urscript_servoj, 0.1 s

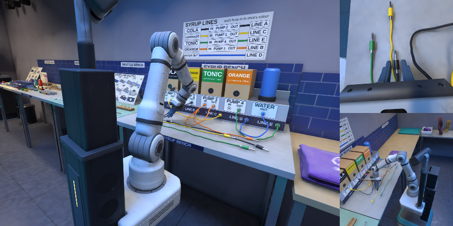R joints -15 13 114 34 63 -103, 443 221 49, -21 47 -86, 97 20 -13, 23. Torso joints 331. Base. Camera -331 -458 348, 72 64 -27, 67 -74 4
servoj([-0.2647, 0.2271, 1.9855, 0.6006, 1.1048, -1.8009])
rq_move(202)
set_torso([0.331])
set_base([0.000, 0.000, 0.0000])

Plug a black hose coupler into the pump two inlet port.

servoj([-0.2632, 0.2910, 1.9539, 0.5887, 1.1550, -1.7818])
set_base([0.000, 0.000, 0.0003])
